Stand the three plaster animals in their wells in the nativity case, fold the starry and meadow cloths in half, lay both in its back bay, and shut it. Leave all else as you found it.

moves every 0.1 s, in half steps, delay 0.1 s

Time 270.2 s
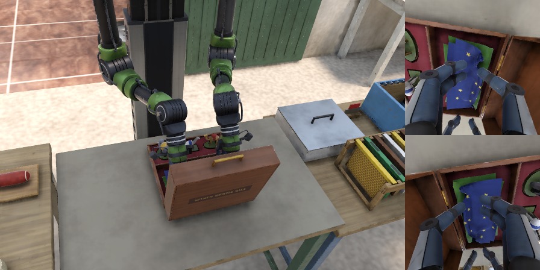C546 R500726423504600503472498596022t500481645i512520646m488519646e439680506 L541726437500600501535501406015t500516643i512483645m488484645e535680538

R499538504t500501502i500498501m500498501 L503538505t500497501i500504501m500503501
R499534504t500503501i500497501m500496501 L502532502t500499500i500501500m500501500
R498530502i500496500 L500530502t500493497i500506498m500506498
R498528502t500505498i500496499m500496499 L500526502t500498500i500502500m500501500
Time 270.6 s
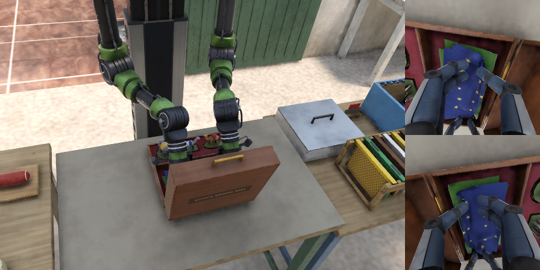C546 R500734423501600503472498596014t500485646i512516646m488515647e439680506 L541734437500600502535502406012t500515645i512485647m488486647e535681539

R498524500500500500500t500501500i500498500m500499500 L500522502t500495499i500505499m500505499
R500518500 L500516502t500491496i500507497m500508497
R500510500t500498501 L502512502t500502501i500499501m500499501
R500506502 L500508502t500504502
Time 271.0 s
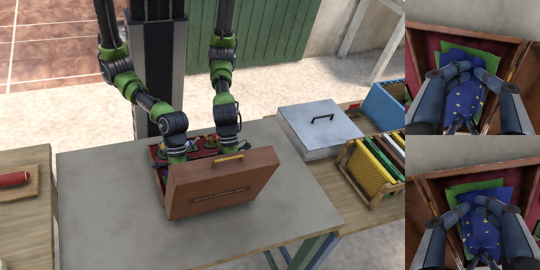C546 R499738423501600503472498596008t500488645i512513646m488512646e439680505 L541738437500600502535502406005t500511644i512489646m488490646e535681539

L500504502i500496502
hold
R500500502 Lm500499500
hold
hold
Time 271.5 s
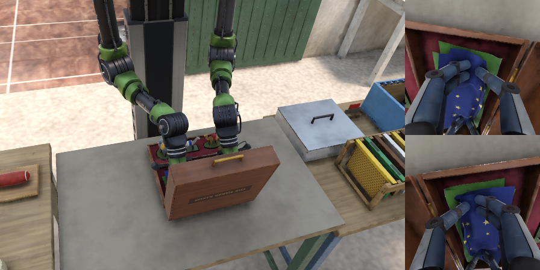C546 R499739423501600503472498596009t500486646i512513647m488513647e439680505 L541739437500600502535502406008t500513645i512488646m488488647e535681539

hold
R500500502498500500500 L500500500
R500502502496500499500t500498500i500502500m500502500 L500502500496502499500t500503500i500497500m500497500
hold
R500500502496500499500t500496500i500504500m500503500 L500502502496500499500t500504500i500496500m500496500
R500500500t500496500m500503500 Lt500504500i500496500m500496500
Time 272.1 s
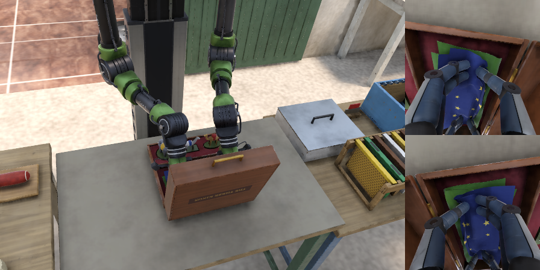C546 R500740423501600501472499596011t500485646i512514647m488514647e439680506 L542740437500600500534500406012t500515645i512486646m488486647e535681540

Rt500495500i500503500m500503500 L498502500t500504500i500496500m500496500
R498500498498500498500i500503500m500504500 L500502498498500498500t500504500i500496500m500496500
R499498496t500496500i500504500m500504500 L501500496t500504500i500496500m500496500
R501500496t500495500i500504500m500504500 L501500496t500506500i500495500m500495500
